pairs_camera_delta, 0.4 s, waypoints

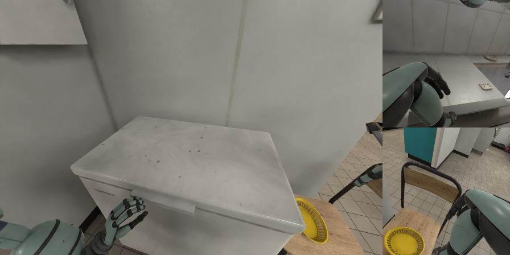R 542 176 403, -1 68 73, 96 21 -18, 40, tips 15 9 124, 15 84 126, 6 43 74, -10 40 66. L -165 282 463, 84 -33 44, 5 84 54, 34, tips 15 -23 123, 21 -72 125, 4 -73 124, -13 -72 121. Camera 1297, 0 -86 -52

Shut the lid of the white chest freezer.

R: position x=+0 y=+0 z=+0 thumb thumb_x=+0 thumb_y=+0 thumb_z=+0 index index_x=+0 index_y=+1 index_z=+0 middle middle_x=+0 middle_y=+1 middle_z=-1 ring ring_x=+0 ring_y=+1 ring_z=+0 | L: position x=-51 y=+23 z=-32 rotation rx=+0.0 ry=+0.1 rz=-0.1 grip=+23 thumb thumb_x=+0 thumb_y=+12 thumb_z=+1 index index_x=+0 index_y=-10 index_z=+0 middle middle_x=+0 middle_y=-10 middle_z=+1 ring ring_x=+0 ring_y=-11 ring_z=+1
